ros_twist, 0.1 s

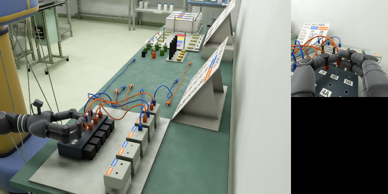R 806 -593 112, 95 31 -2, 31 -95 2, 0, tips 0 -14 160, 15 4 160, -15 13 161. Camera 1177 -1232 622, -22 84 -49, 97 26 2

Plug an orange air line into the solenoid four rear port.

twist: {linear: {x: 0.003, y: -0.002, z: -0.007}, angular: {x: 0.07, y: -0.03, z: -0.03}}
gripper: {position: 0.000}
thumb: {thumb_x: 0.000, thumb_y: 0.000, thumb_z: 0.000}
index: {index_x: 0.000, index_y: 0.000, index_z: 0.000}
middle: {middle_x: 0.000, middle_y: 0.000, middle_z: 0.000}
